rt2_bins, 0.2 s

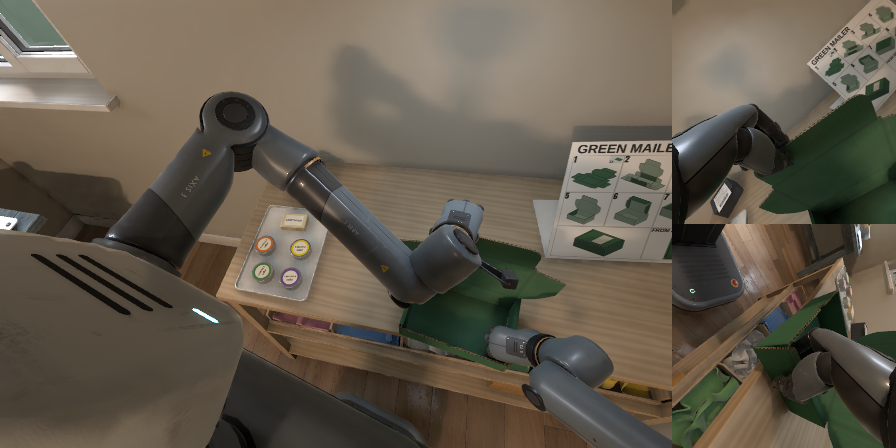R 421 -254 812, 49 -14 -86, -16 96 -25, 3, tips 19 40 122, 25 61 122, 6 58 123, -14 43 57. L 504 -96 1049, 23 2 -97, -97 -6 -23, 0, tips 17 -40 124, 24 -54 124, 6 -54 125, -13 -41 58. Base. Camera 112 -113 1649, 45 36 -82, 44 -89 -15

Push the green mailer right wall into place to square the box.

0 128 128 132 128 128 128 255 128 128 128 128 128 128 128 128 128 128 128 128 128 128 128 128 128 128 254 128 128 128 128 128 128 128 128 128 128 128 128 128 128 128
